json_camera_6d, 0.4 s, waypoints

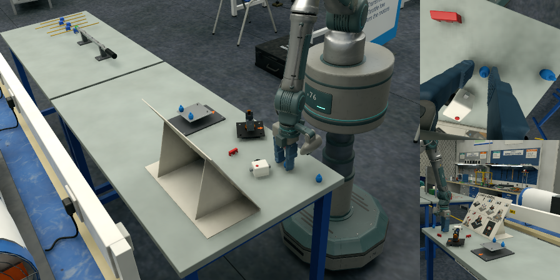R 264 85 1427, 9 82 56, 55 43 -72, 32. Base. Camera 915, -9 -82 -56
{"arm": {"position": [0.264, 0.085, 1.427], "rotation": [0.832, -0.372, 0.411, 0.548, 0.434, -0.716], "gripper": 0.032}, "base": [0.000, 0.000, 0.000]}

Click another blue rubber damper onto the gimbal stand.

{"arm": {"position": [0.264, 0.085, 1.428], "rotation": [0.832, -0.372, 0.411, 0.548, 0.434, -0.716], "gripper": 0.027}, "base": [0.000, 0.000, 0.000]}
